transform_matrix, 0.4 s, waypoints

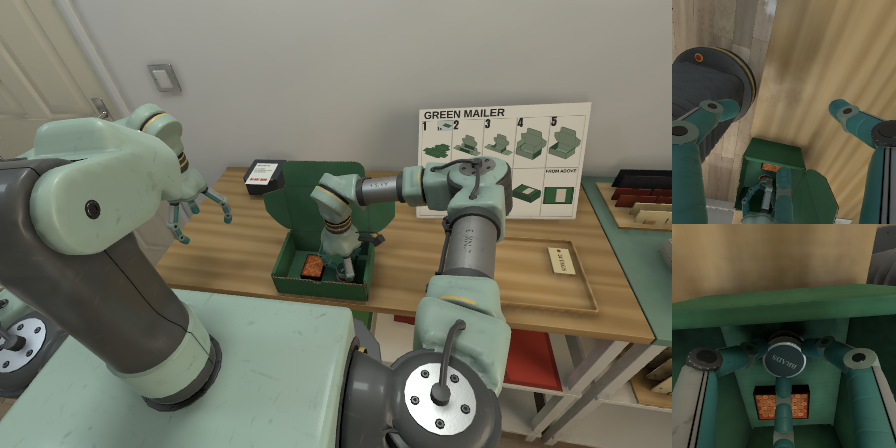R 463 -28 830, 0 -1 -100, -83 56 -1, 39, tips 0 -27 146, 23 14 145, -25 14 146. L 437 295 991, 0 0 -100, 70 71 0, 100, tips 0 58 147, 50 -29 146, -50 -29 146. Base. Camera -69 -185 1506, 70 21 -69, 19 -98 -11
right matrix: -0.560 -0.828 0.004 0.463 -0.828 0.560 -0.007 -0.028 0.003 -0.007 -1.000 0.830; gripper: 0.039; thumb: 0.000 -0.027 0.146; index: 0.023 0.014 0.145; middle: -0.025 0.014 0.146
left matrix: -0.713 0.702 -0.002 0.437 0.702 0.713 -0.001 0.295 0.000 -0.002 -1.000 0.991; gripper: 0.100; thumb: 0.000 0.058 0.147; index: 0.050 -0.029 0.146; middle: -0.050 -0.029 0.146
base: 0.000 0.000 0.000

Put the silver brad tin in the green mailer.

right matrix: -0.560 -0.828 0.004 0.463 -0.828 0.560 -0.006 -0.030 0.003 -0.007 -1.000 0.829; gripper: 0.024; thumb: 0.000 -0.012 0.140; index: 0.004 0.004 0.137; middle: -0.004 0.002 0.136
left matrix: -0.712 0.702 -0.002 0.437 0.702 0.712 0.000 0.294 0.001 -0.001 -1.000 0.991; gripper: 0.101; thumb: 0.000 0.059 0.146; index: 0.051 -0.029 0.146
